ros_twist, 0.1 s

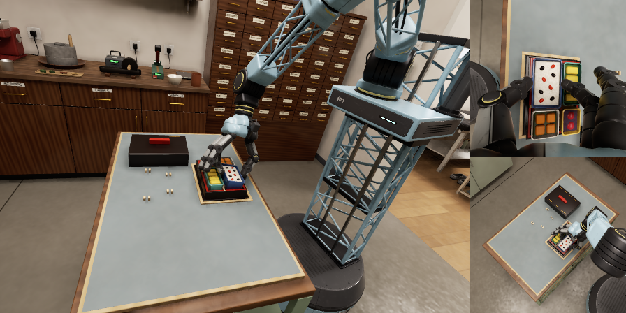R 657 23 77, 28 42 -86, 96 -19 21, 53, tips 0 -41 176, 30 94 176, 0 36 178, -30 94 176. Camera 1006 586 497, -46 -74 -49, -88 44 16

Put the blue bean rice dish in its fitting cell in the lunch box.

twist: {linear: {x: 0.000, y: 0.000, z: 0.000}, angular: {x: 0.00, y: 0.00, z: 0.00}}
gripper: {position: 0.039}
thumb: {thumb_x: 0.000, thumb_y: -0.056, thumb_z: 0.010}
index: {index_x: 0.000, index_y: 0.000, index_z: 0.000}
middle: {middle_x: 0.000, middle_y: 0.071, middle_z: 0.012}
ring: {ring_x: 0.000, ring_y: 0.000, ring_z: 0.000}
